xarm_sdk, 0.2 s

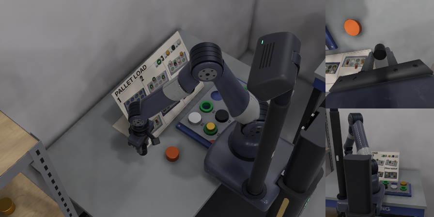R 371 273 128, 0 0 -100, -16 99 0, 35. Base. Camera -290 875 1616, 39 -43 -81, -77 -63 -4
arm.set_servo_cartesian([371.2, 272.5, 127.7, 179.8, 0.1, -170.9])
arm.set_gripper_position(274)
base.move(0.0, 0.0, 0.0)

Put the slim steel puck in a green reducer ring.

arm.set_servo_cartesian([362.1, 220.6, 129.2, 179.8, 0.1, -173.4])
arm.set_gripper_position(139)
base.move(0.1, 0.1, 0.0)
